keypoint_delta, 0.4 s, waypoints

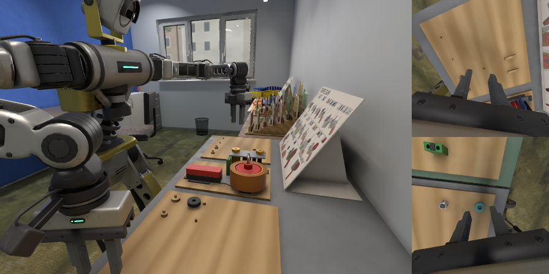R -169 284 245, 0 100 0, -100 0 -5, 38. L 131 202 875, 0 100 1, 64 0 -76, 33. Base. Camera 323, -1 30 95, 100 2 0

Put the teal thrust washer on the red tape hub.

R500527500501501500501501500 L500500500 B500500500
